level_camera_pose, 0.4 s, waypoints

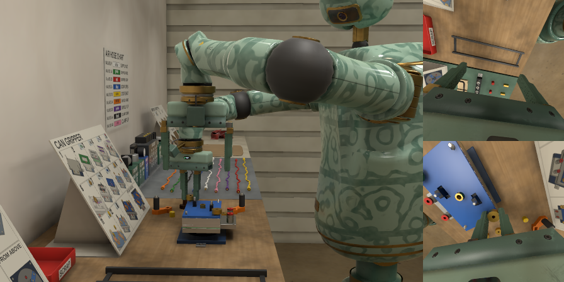R -56 294 1223, -1 100 0, -95 -1 31, 22. L -29 152 891, -1 100 -1, 100 1 -5, 108. Base. Camera 384, 0 12 99, 100 0 0
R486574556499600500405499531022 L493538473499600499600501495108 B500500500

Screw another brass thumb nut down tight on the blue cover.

R486574556499600499411500546032
